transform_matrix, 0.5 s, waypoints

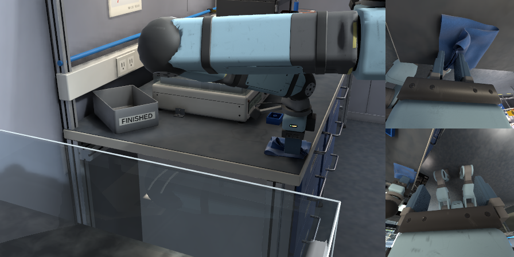R 511 -20 249, 0 0 -100, 0 -100 0, 94. L 425 255 26, 11 -9 -99, 76 -63 14, 24. Camera -409 851 499, 86 -33 -39, -36 -93 0
right matrix: 1.000 0.000 -0.001 0.511 0.000 -1.000 0.000 -0.020 -0.001 0.000 -1.000 0.249; gripper: 0.094
left matrix: 0.636 0.763 0.112 0.425 0.772 -0.630 -0.087 0.255 0.004 0.142 -0.990 0.026; gripper: 0.024

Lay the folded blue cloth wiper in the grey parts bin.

right matrix: 1.000 0.000 0.000 0.510 0.000 -1.000 0.000 -0.020 0.000 0.000 -1.000 0.250
left matrix: 0.654 0.757 0.000 0.403 0.757 -0.654 0.001 0.274 0.001 -0.001 -1.000 0.046; gripper: 0.031
